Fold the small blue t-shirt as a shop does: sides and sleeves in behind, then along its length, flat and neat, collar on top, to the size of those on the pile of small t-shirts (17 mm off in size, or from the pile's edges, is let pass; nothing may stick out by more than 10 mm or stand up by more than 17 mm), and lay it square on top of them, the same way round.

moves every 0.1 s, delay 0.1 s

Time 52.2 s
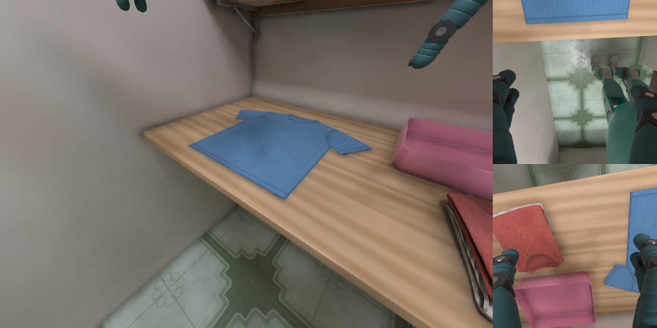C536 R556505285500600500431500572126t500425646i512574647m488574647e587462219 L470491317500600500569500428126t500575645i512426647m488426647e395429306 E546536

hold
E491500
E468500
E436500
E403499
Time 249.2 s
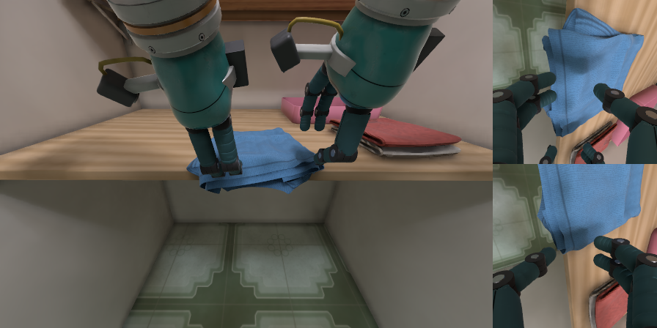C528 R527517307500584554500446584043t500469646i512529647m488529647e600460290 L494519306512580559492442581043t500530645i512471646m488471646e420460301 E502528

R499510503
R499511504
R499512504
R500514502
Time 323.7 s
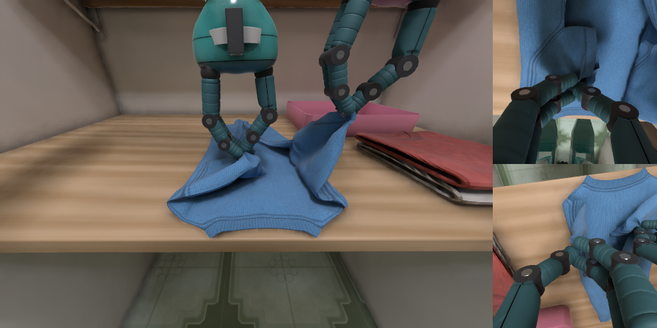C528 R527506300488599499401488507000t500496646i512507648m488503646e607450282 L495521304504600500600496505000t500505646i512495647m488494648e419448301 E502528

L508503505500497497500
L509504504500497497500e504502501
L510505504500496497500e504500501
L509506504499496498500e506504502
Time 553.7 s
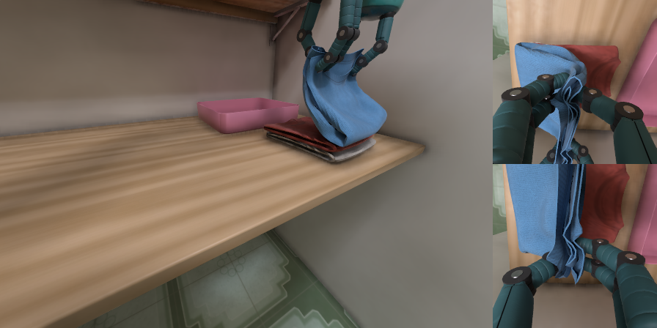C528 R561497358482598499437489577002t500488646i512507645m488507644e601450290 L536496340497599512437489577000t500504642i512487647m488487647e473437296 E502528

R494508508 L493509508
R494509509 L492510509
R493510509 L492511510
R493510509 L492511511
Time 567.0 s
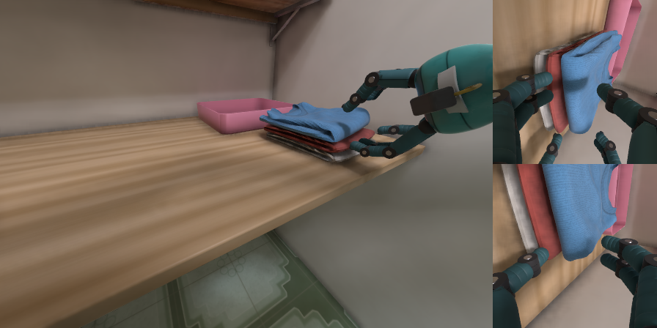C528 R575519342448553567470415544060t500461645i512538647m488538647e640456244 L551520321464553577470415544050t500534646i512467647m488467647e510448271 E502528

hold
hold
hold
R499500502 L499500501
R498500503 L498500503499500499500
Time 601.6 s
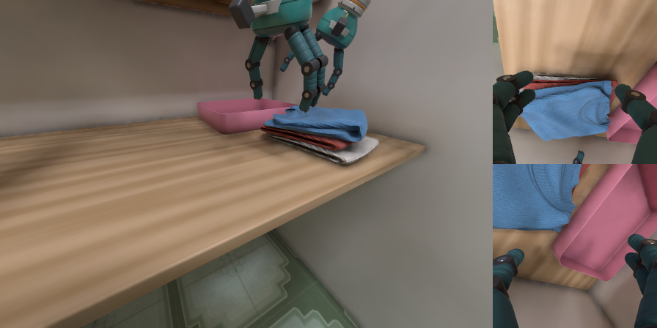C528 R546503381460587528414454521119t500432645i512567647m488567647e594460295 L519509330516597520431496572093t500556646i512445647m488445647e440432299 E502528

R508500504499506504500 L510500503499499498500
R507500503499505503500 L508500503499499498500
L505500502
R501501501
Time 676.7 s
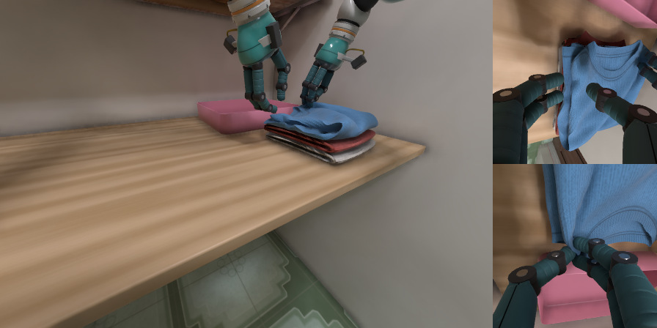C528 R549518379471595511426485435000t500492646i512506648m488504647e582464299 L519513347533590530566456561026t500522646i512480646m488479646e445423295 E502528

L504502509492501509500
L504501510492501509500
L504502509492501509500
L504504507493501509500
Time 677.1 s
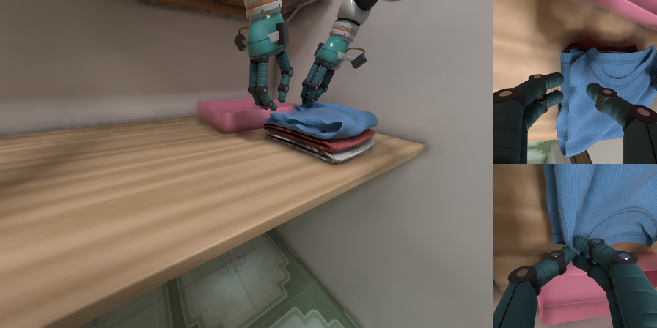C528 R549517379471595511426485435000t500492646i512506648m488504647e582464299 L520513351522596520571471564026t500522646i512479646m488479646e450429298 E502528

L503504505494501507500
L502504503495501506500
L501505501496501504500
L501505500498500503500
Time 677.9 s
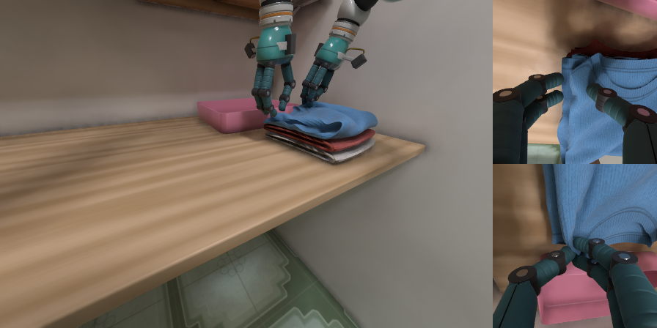C528 R549517379471595511426485435000t500492646i512506648m488504647e582464299 L521518353510599508575487565026t500522646i512479646m488479646e461439300 E502528

L500506500500500501500
L500506500499500501500
L500504501
hold
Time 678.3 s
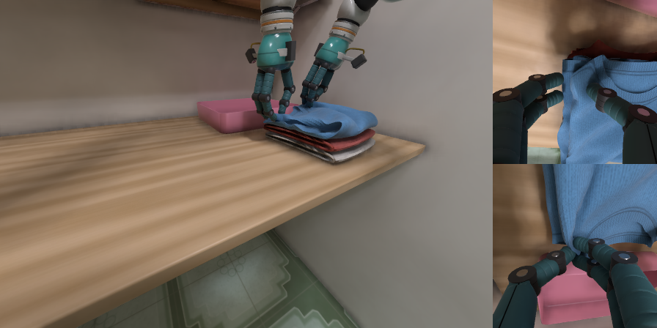C528 R549517379471595511426485435000t500492646i512506648m488504647e582464299 L521520353508599507575489565026t500522646i512479646m488479646e463441300 E502528

L500500500
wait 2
Lt500498500i500501500m500501500
L501500500t500495500i500504500m500504500
L502499500t500495500
L502499500t500495500i500504500m500504500
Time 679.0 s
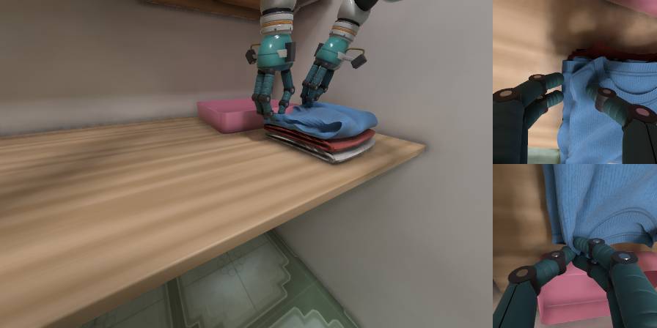C528 R549517379471595511426485435000t500492646i512506648m488504647e582464299 L521520353508599507575489565023t500520646i512480646m488480646e463441300 E502528

L502499500t500495500i500504500m500504500
L502499500t500495500i500504500m500504500
L502499501t500495500i500504500m500504500
Lt500495500i500504500m500504500
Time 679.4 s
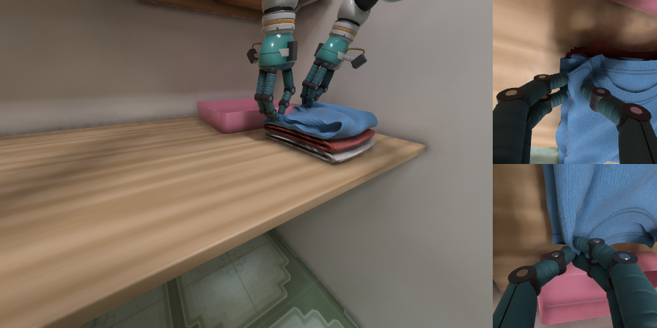C528 R549517379471595511426485435000t500492646i512506648m488504647e582464299 L522520353508599507575489565011t500513646i512486646m488486646e464441300 E502528

Lt500495500i500504500m500504500
Lt500495500i500504500m500504500
Lt500494500i500504500m500505500
Lt500494499i500505500m500505500
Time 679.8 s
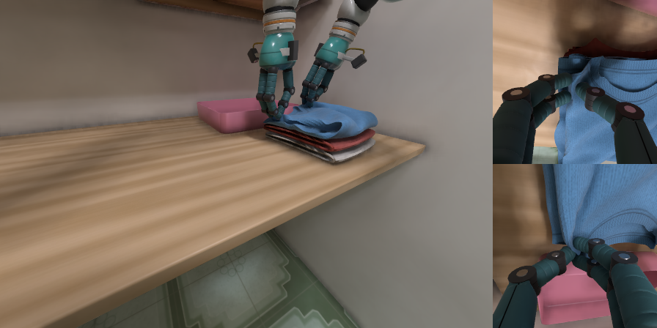C528 R549517379471595511426485435000t500492646i512506648m488504647e582464299 L522520353508599507575489565003t500509646i512489646m488489646e464442300 E502528

Lt500493499i500505500m500505500
Lt500497499i500506500m500506500
Li500507499m500507499
Li500508499m500508499
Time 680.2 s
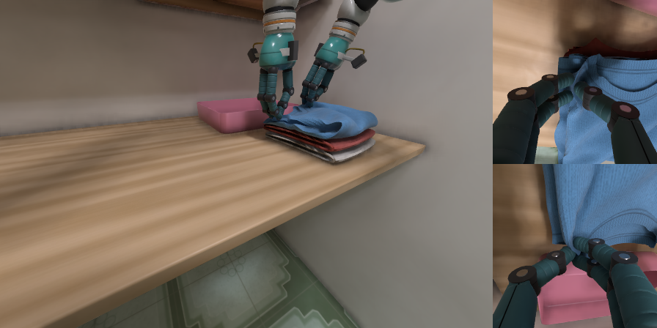C528 R549517379471595511426485435000t500492646i512506648m488504647e582464299 L522520353508599507575489565000t500508647i512492648m488492648e464442300 E502528

Lt500492497i500505498m500505498
Lt500485493i500509495m500510495
Lt500478489i500514492m500515492
L501499501t500476488i500516492m500517492
L500497501m500515493
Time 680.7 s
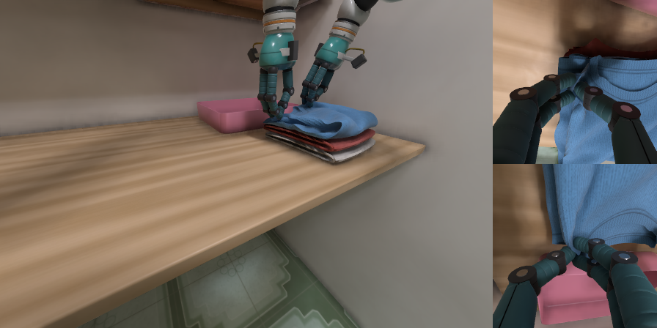C528 R549517379471595511426485435000t500492646i512506648m488504647e582464299 L522520353508599507575489565000t500507647i512494647m488495647e464442300 E502528

L500496500t500479489
L499495501
L499496501
L499498501
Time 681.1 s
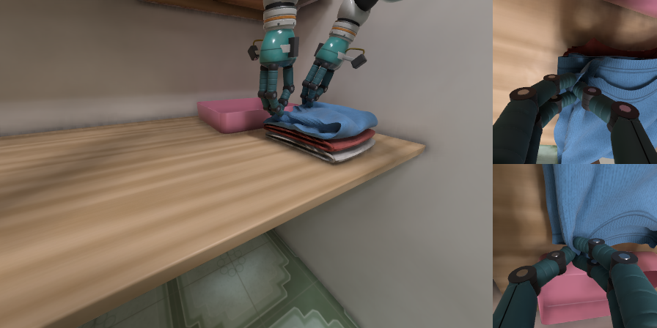C528 R549517379471595511426485435000t500492646i512506648m488504647e582464299 L522518353508599507575489565000t500506647i512493647m488495647e464441300 E502528

L499499502
L498499503
L498499503
L497499503
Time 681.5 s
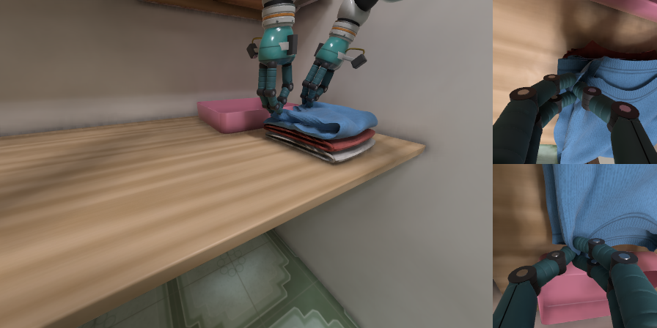C528 R549517379471595511426485435000t500492646i512506648m488504647e582464299 L521517354508599507575489565000t500506647i512493647m488495647e464441300 E502528

L497500503
L497500503
L498500503
hold
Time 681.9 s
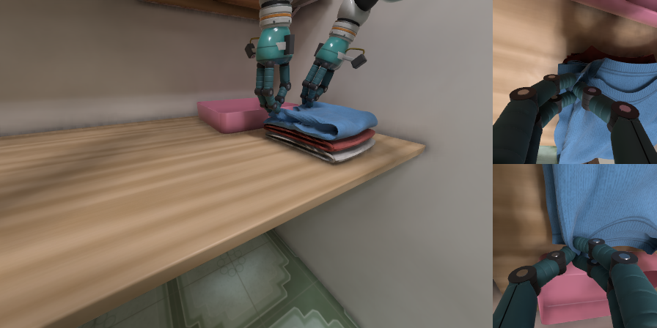C528 R549517379471595511426485435000t500492646i512506648m488504647e582464299 L520517355508599507575489565000t500506647i512493647m488495647e463442300 E502528

hold
hold
R501501500 L499501500
R501502500 L499502500
R501503500 L498502500
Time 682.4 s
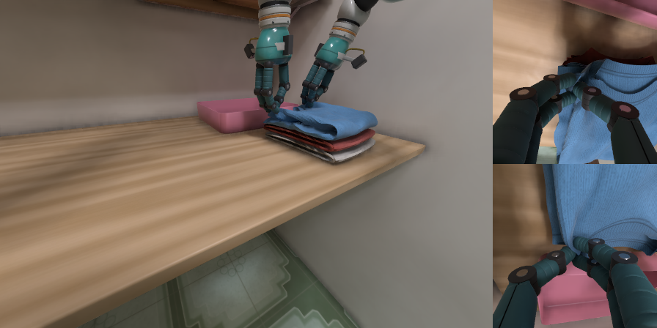C528 R549517379471595511426485435000t500492646i512506648m488504647e582464299 L520518356508599507575489565000t500506647i512493647m488495647e463442300 E502528

R500503500 L498503500
R499503500 L498503500
R498503501 L498503500
R499504501 L498503500
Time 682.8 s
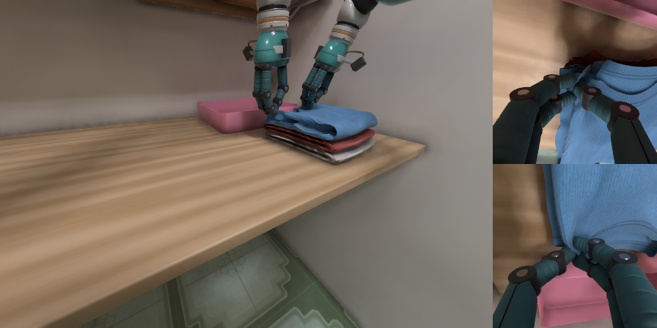C528 R549519379471595511426485435000t500492646i512506648m488504647e582465299 L519519356508599507575489565000t500506647i512493647m488495647e463442301 E502528

R500504500 L498504499
R501503500 L498503499
R501502501 L499502500
L499501500
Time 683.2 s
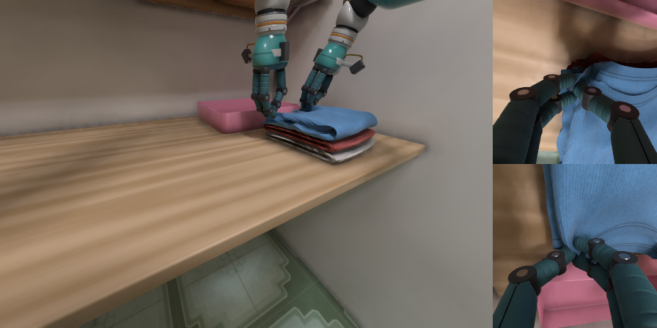C528 R549520379471595511426485435000t500492646i512506648m488504647e582465299 L518520355508599507575489565000t500506647i512493647m488495647e462442301 E502528

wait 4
Rt500517491i500486493m500489494 Lt500483490i500513494m500511494
R502500501t500504495i500498496m500501497 L499500499t500496495i500502497m500500497
R503500501t500490498i500512498m500514499 L498500498t500512498i500489499m500487499
R503500501t500484499i500516499m500518500 L497500498t500517499i500484499m500482500
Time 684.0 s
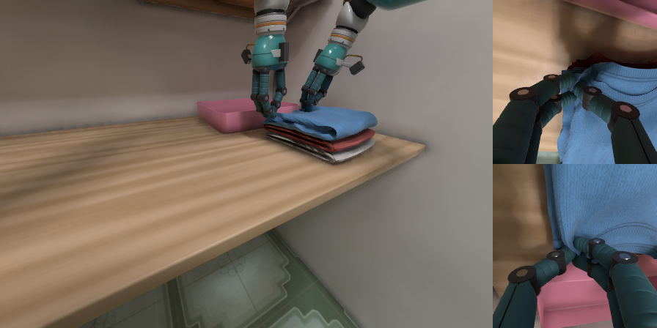C528 R550520379471595511426485435000t500492645i512507647m488505646e581465299 L518520355508599507575489565000t500507645i512493646m488495646e461442301 E502528

R503500502t500483501i500517500m500519501 L497500498t500519500i500483500m500481501
Rt500490501i500510500m500510501 L498500498t500510501i500490501m500490501
R501499501t500497500i500503500 L498500498i500496501
R502500501 L498500499t500499500
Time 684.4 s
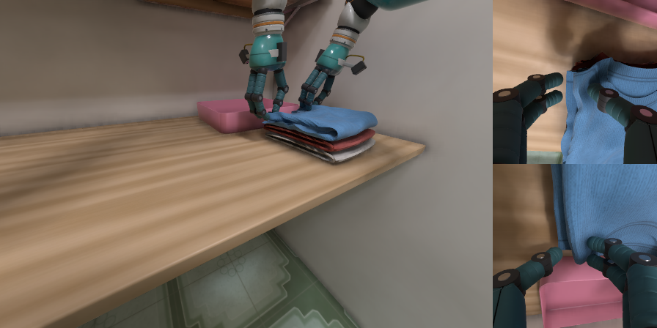C528 R551520380471595511426485434031t500476645i512523646m488523646e580465300 L517520354508599507575489565031t500525645i512477646m488477646e459441301 E502528

Rt500501500 Lt500499500i500501500m500501500
hold
Rm500499500
L500500499
hold
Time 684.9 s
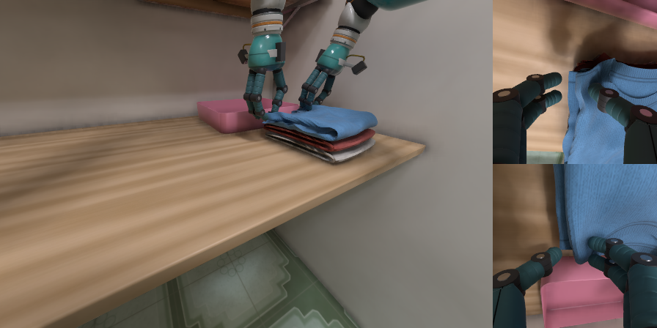C528 R551520380471595511426485435029t500477645i512523646m488523646e580465300 L516520354508599507575489565030t500524645i512477647m488477647e459441301 E502528

L500500500
hold
R501501501
L499501499
R501501501 L498501499
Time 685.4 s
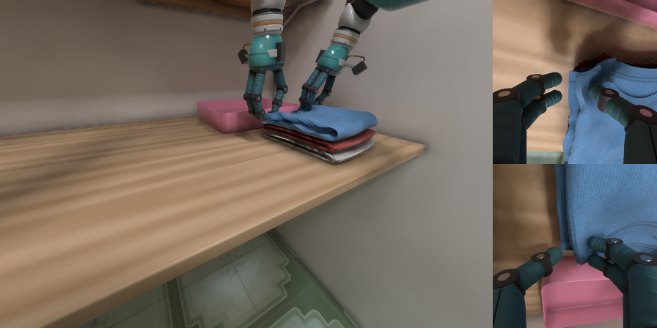C528 R552521380471595511426485434029t500477645i512523646m488522646e580465300 L516520354508599507575489565029t500524645i512477647m488478647e459441301 E502528

R502500502 L497500499
R502501502 L498501499
R503501502 L498501498
R503501502 L497501498
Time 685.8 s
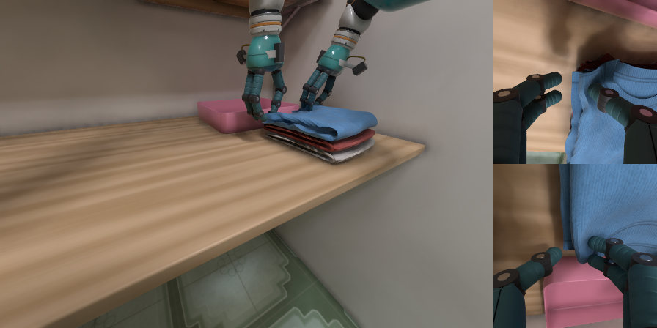C528 R552521381471595511426485434029t500477645i512523646m488522646e578465300 L515521353508599507575489565029t500524645i512477647m488478647e458440301 E502528

R503501502 L497501498
R502501502 L496501498
R502502502 L497501498
R501501502 L498501498
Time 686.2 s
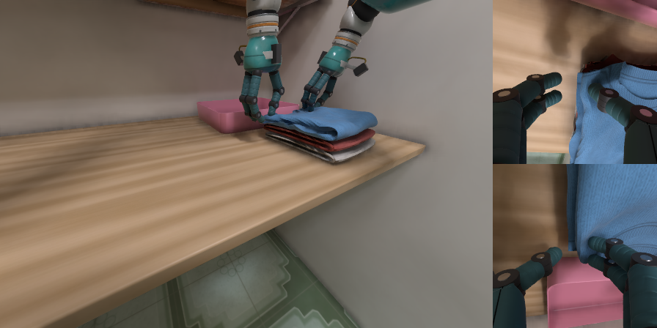C528 R554521382471595511426485434029t500477645i512523646m488522646e574465301 L514521352508599507575489565029t500524645i512477647m488478647e456439301 E502528

R501501501
R501500501 L499500499
hold
hold
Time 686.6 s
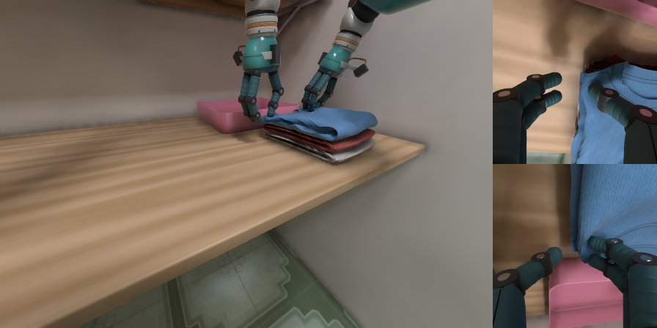C528 R554522382471595511426485435029t500477645i512523646m488522646e573465301 L513521352508599507575489565029t500524645i512477647m488478647e456439301 E502528

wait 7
R500499500 L500499500
R499497500 L500498500
R499496500 L500496500
R500495499 L500494500
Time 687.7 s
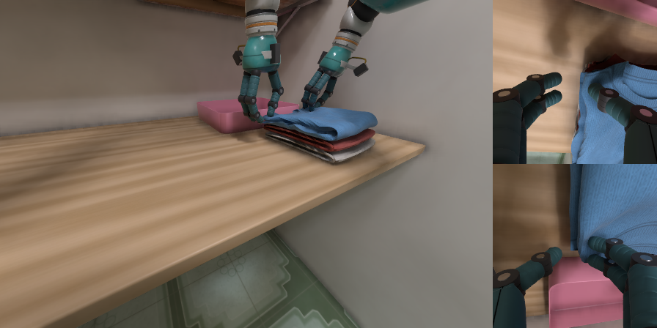C528 R554521382471595511426485435029t500477645i512523646m488522646e573465301 L513521352508599507575489565029t500524645i512477647m488478647e456438301 E502528

R500494499 L500494500
R500493500 L501493501
R500492500 L501492501
R501492500 L500491500
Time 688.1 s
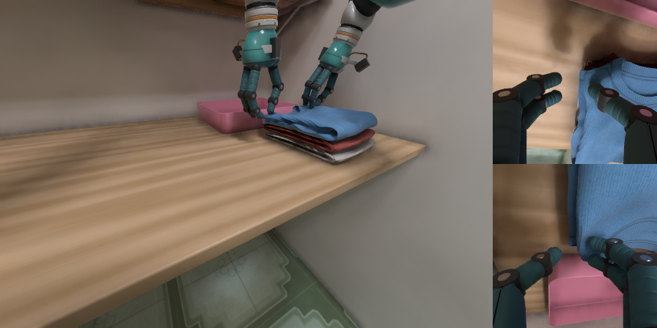C528 R554518382471595511426485435029t500477645i512523646m488522646e573464301 L513518352508599507575489565029t500524645i512477647m488478647e455437301 E502528

R502490499 L500490499
R501487498500500499500 L502488499
R503485495 L504487497501500500500
R505483491499500498500 L505485494501500499500e501486495
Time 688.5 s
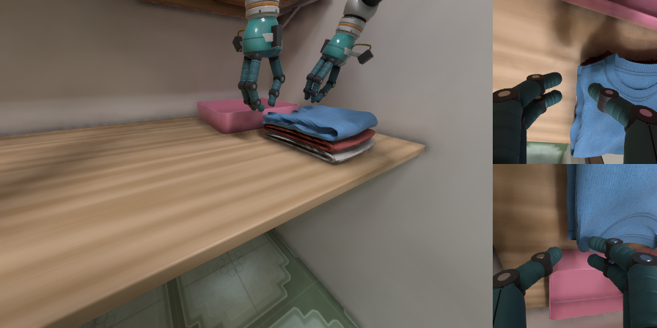C528 R554514382472595511426485435029t500477645i512523646m488522646e575462301 L514514352508599507575489565029t500524645i512477647m488478647e455435300 E502528

R509482488499500498500 L506483491501500499500
R510481486499500498500 L508483490
R512484485499501498500e527489491 L508485490500500499500
R512485486499501498500 L508484491501500499500
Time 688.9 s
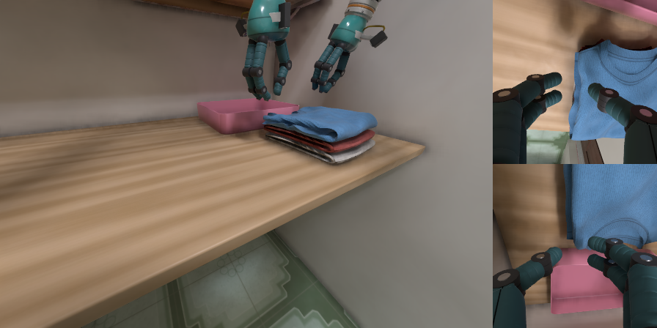C528 R558507377475596510425487435029t500477645i512523646m488522646e586458298 L516507348509599509575487565029t500524645i512477647m488478647e455430297 E502528

R511487486499500498500 L508487491501500499500
R509490487498500498500 L508490491
R508492488498500498500 L508492492500500499500
R508494488498500498500 L508494492501500499500
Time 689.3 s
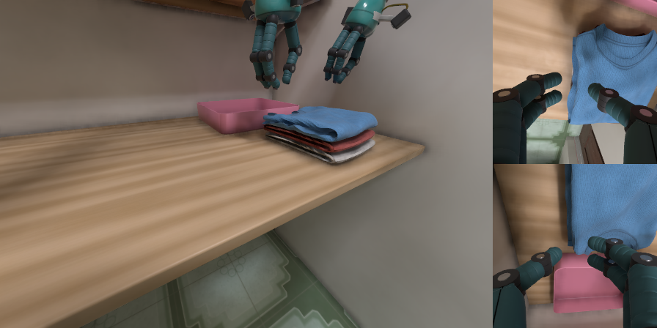C528 R562501371478597509424489436029t500477645i512523646m488522646e595454294 L520502344511599510575485565029t500524645i512477647m488478647e456425296 E502528

R509494488498500497500 L507495492501500499500
R508495488 L506495491
R508496489499500498500 L506496492500500499500
R508498489498500498500 L506496493
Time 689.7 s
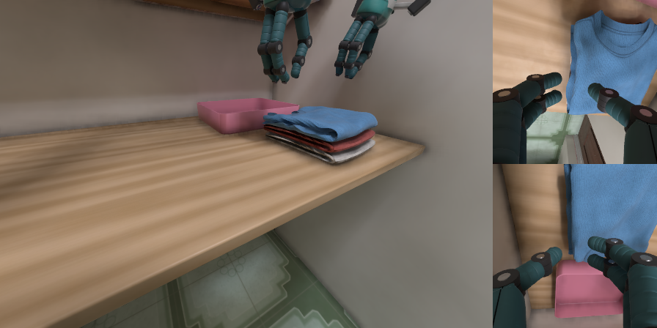C528 R566498366482598507424490436029t500477645i512523646m488522646e600453291 L523499341512599511575484565029t500524645i512477647m488478647e456423294 E502528

R507498491498500498500 L506497494501500499500
R506498492 L505498495
L503499497
R501500498
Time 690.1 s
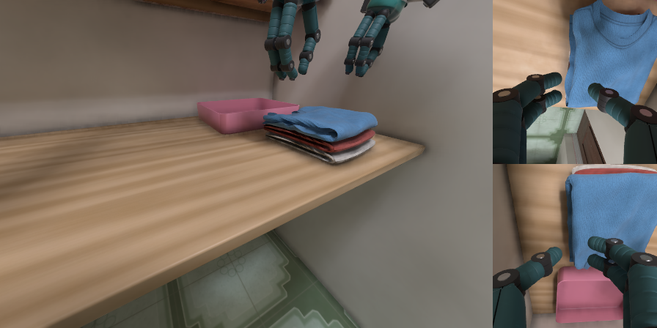C528 R569497361484599505423491436029t500477645i512523646m488522646e604452289 L526498338513598512574482565029t500524645i512477647m488478647e457421293 E502528

hold
hold
R502502499500500499500 L504502499
R504504498500500498500t500504499i500497499m500497499 L508504498499500501500t500496499i500503499m500503499
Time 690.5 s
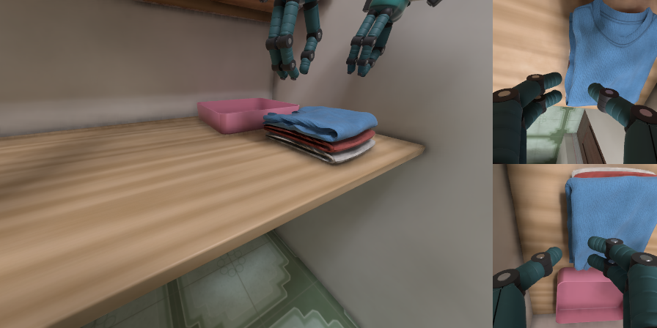C528 R570497361484599505424491436029t500477645i512523646m488522646e605452289 L526498338513598512574482565029t500524645i512477647m488478647e457421293 E502528

R505505497500500498500t500500501i500500501m500500501 L511506497t500499500i500501500m500501500
R505506496501500498500t500505499i500497499m500496499 L512506496499501501500t500495499i500504499m500504499
R505507495501500497500t500499500i500501500m500501500 L513507496499501501500t500500501i500500501m500500501
R505507495500500497500i500499500m500501500 L514508496499500501500
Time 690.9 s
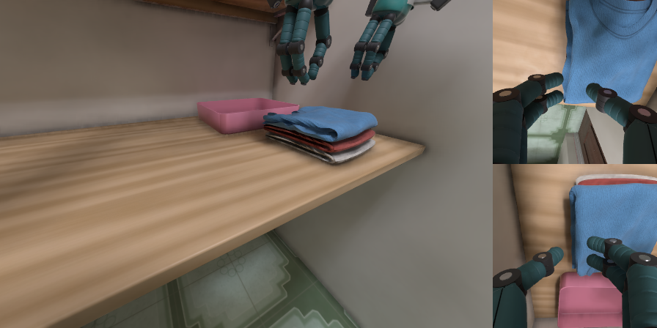C528 R572500359488599506423494436025t500479645i512521646m488520646e606452288 L531500336512599510575484564024t500521645i512480646m488480646e461423293 E502528

R505507495500501497500t500498501m500501501 L514509496499500502500
R506508495500501497500e506498495 L513509497499501502500t500501500
R506508495500500497500 L513509497499501501500
R505507495501500496500 L512509496499501501500
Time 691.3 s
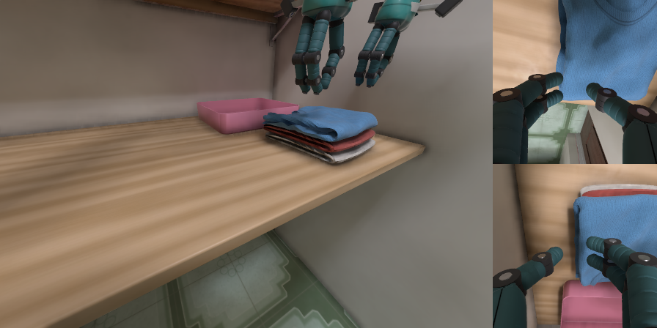C528 R574503357493600506422498437027t500478646i512521647m488521647e609452286 L537504335509599508576487564026t500522646i512479647m488479647e468427293 E502528

R504508496501500496500 L512510496499501502500
R505508496500500496500 L512510496499500502500
R505509496500500497500 L511510496498500501500
R503510497500500496500 L508509497498501501500
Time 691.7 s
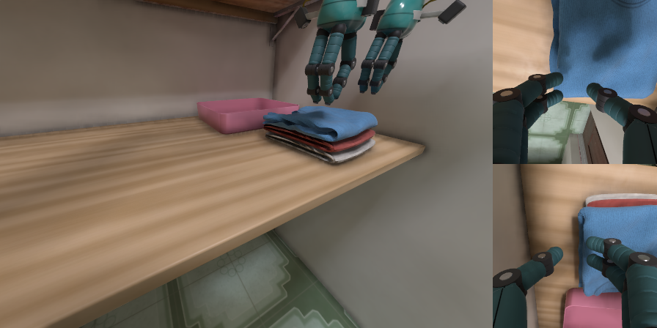C528 R577507355499600507423503437026t500478646i512521647m488521647e611453284 L543509333507600506577491564027t500522646i512479647m488479647e476432293 E502528

R502510498501501496500 L506509498499501502500
R500509498501501497500 L505509499499501502500
R501510499500500497500 L504509499
R500510500 L502508499
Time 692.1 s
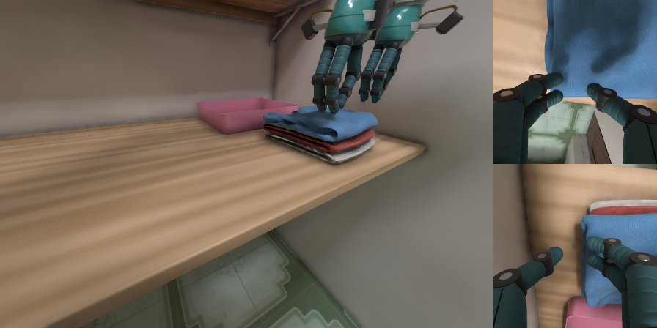C528 R578511354503600508422508438026t500478646i512521647m488521647e612454284 L545512332505600504578494563027t500522646i512479647m488479647e479436293 E502528

R500506500
L500502500
hold
hold
R499502499 L500501500
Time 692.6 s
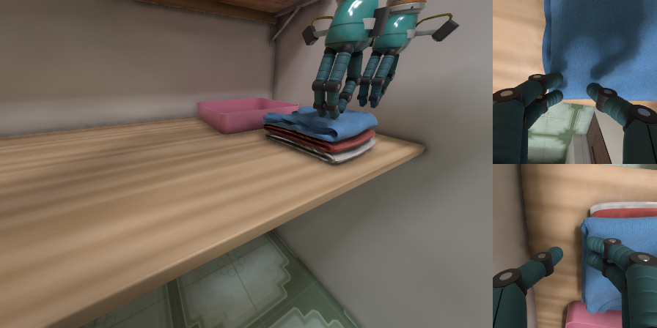C528 R578513354505600507423508437026t500478646i512521647m488521647e611455285 L545514332505600504578494562027t500522646i512479647m488479647e480437293 E502528

R498503498 L500503500
R499505498 L500504499
R499506498 L501505499
R499506498 L501506500
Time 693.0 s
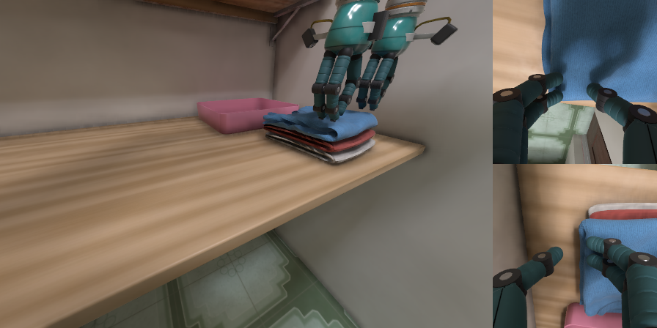C528 R577514354505600507423508437026t500478646i512521647m488521647e612455284 L545515332505600504578494562027t500522646i512479647m488479647e480438293 E502528

R499506498 L500506500
hold
L500501500
R500500500
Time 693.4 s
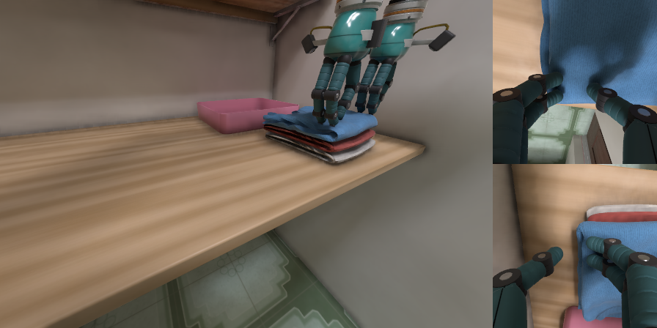C528 R577516353505600507423508437026t500478646i512521647m488521647e612456284 L545517332505600504578494562027t500522646i512479647m488479647e480439293 E502528

hold
R500501500
R500504501 L500503500
R499507501 L500506500
R500508500 L500507500
R500508500 L500507499
